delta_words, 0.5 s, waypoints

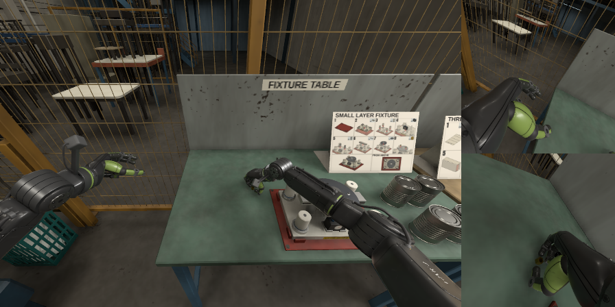R 103 586 512, 0 100 0, -60 0 80, 12, tips 17 28 106, 17 66 108, 6 43 74, -10 40 66, -21 39 60. L -304 351 406, 61 57 55, 67 -1 -74, 63, tips 15 -8 124, 24 -86 126, 6 -86 125, -10 -40 66, -21 -39 59. Base. Camera 583, 0 60 80, 100 0 0

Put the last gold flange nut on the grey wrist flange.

R down 1 tipaway 0 close 7t500505500i500494500m500500500r500500500l500500500 L right 0 open 1t500500500i500500500m500501500r500500500l500500500 B500500500
